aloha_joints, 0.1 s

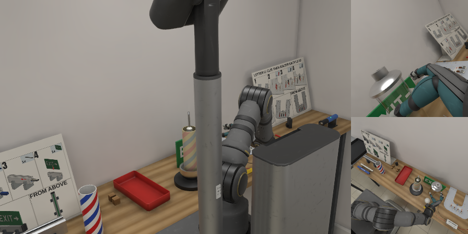R joints 70 48 7 97 108 61 -67, 457 -373 165, 83 51 -21, 52 -85 1, 81, tips 13 -8 104, 18 86 105, 3 89 105. Torso joints 515. Base. Camera -574 607 831, 75 -54 -39, -60 -80 -6
[1.224, 0.842, 0.125, 1.695, 1.891, 1.063, -1.163, 1.00, 0.013, -0.008, 0.104, 0.018, 0.086, 0.105, 0.003, 0.089, 0.105, 0.515, 0.000, 0.000, 0.000]

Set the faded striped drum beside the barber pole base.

[1.277, 0.753, 0.088, 1.830, 1.819, 1.142, -1.189, 0.99, 0.013, -0.008, 0.104, 0.018, 0.086, 0.105, 0.003, 0.088, 0.105, 0.515, 0.000, 0.000, 0.000]
